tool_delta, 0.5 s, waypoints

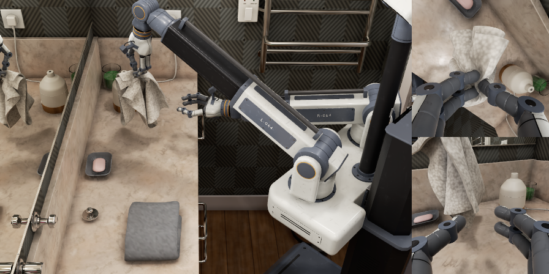R -64 1141 1584, -94 15 29, 30 0 95, 36, tips 0 -27 146, 12 26 146, -12 25 146. L -223 978 1559, -20 97 11, -68 -22 70, 0, tips 0 5 143, 12 -9 145, -12 -9 145. Camera 1308, 1 63 78, 100 -1 0

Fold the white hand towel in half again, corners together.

R506493516500500500501t500500500i500501500m500500500 L500500500500499500501t500475484i500520489m500522488
